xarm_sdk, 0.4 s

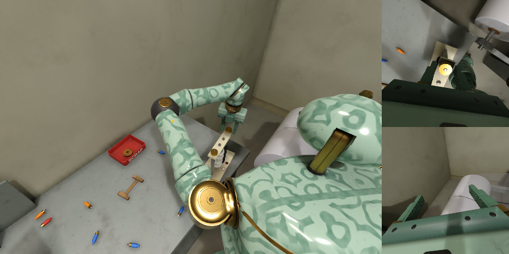R 520 -341 1008, 92 -20 -34, -21 -98 2, 110. L 490 72 978, 0 0 -100, -49 -87 0, 43. Base. Camera -115 312 1594, 72 -8 -69, -11 -99 1
right.set_servo_cartesian([520.2, -341.4, 1007.6, 175.9, -69.9, -8.1])
right.set_gripper_position(850)
left.set_servo_cartesian([490.4, 72.1, 978.2, -179.8, 0.2, -29.5])
left.set_gripper_position(331)
base.move(0.0, 0.0, 0.0)

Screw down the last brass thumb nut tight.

right.set_servo_cartesian([520.3, -341.6, 1007.4, 175.7, -70.0, -7.9])
left.set_servo_cartesian([490.1, 71.9, 977.8, -179.6, 0.1, 24.5])
